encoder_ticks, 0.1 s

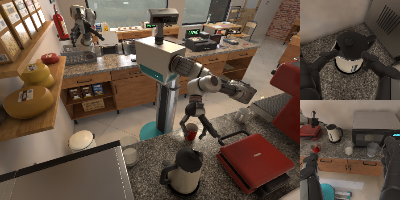R joints 83 31 -25 115 100 -83 101, 525 -83 587, 25 87 -42, 96 -27 2, 126, tips 0 -75 145, 23 74 147, 0 74 147, -23 74 147. L joints 123 111 -98 136 -129 85 -34, 414 573 296, 65 48 -58, 59 -80 0, 46, tips 0 32 145, 23 -100 132, 0 -31 147, -23 -100 132. Torso joints 741. Base. Camera 841 726 824, -54 -56 -63, -72 69 1
2990,2406,1767,3359,3182,1098,3194,126,0,-75,145,23,74,147,0,74,147,-23,74,147,3446,3312,929,3596,585,3013,1659,46,0,32,145,23,-100,132,0,-31,147,-23,-100,132,741,0,0,2048

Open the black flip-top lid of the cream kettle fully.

2990,2406,1767,3359,3181,1098,3193,126,0,-75,145,23,74,147,0,74,147,-23,74,147,3431,3308,908,3577,564,2982,1665,46,0,33,146,23,-103,128,0,-31,147,-23,-103,128,741,0,0,2048
